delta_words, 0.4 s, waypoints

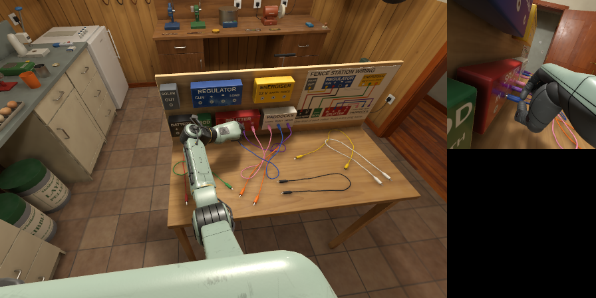R 57 656 679, 33 82 46, 90 -42 10, 0, tips 21 43 129, 25 65 131, 9 54 76, -14 51 68. Base. Head 83 48. Camera 757, 0 74 67, 100 0 0

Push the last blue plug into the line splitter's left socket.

R left 2 down 1 away 9 tipaway 0t503510495i502489494m500500500r500499500 B500500500
